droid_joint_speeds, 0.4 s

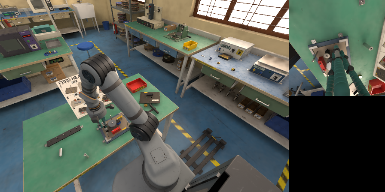R joints 10 -35 31 122 -8 31 -103, 498 107 46, 0 0 -100, 87 50 0, 19. Torso joints 728. Base. Camera 5 122 762, 56 -40 -72, -58 -81 0

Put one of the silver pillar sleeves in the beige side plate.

[0.00, 0.00, 0.00, 0.00, 0.00, 0.00, 0.00, 0.74, 0.000, 0.000, 0.000, 0.000]
